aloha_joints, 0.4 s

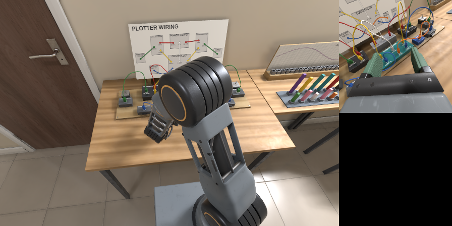R joints -31 28 132 71 -71 162, 489 64 147, 80 -56 -21, -57 -82 -1, 69. Torso joints 471. Base. Head -7 52. Camera 15 158 693, 62 -7 -78, -11 -99 0
[-0.543, 0.495, 2.312, 1.237, -1.231, 2.824, 0.74, 0.471, 0.000, 0.000, 0.000, -0.113, 0.899]

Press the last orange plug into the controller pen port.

[-0.563, 0.346, 2.332, 1.304, -1.201, 2.690, 1.00, 0.471, 0.000, 0.000, 0.000, -0.113, 0.899]
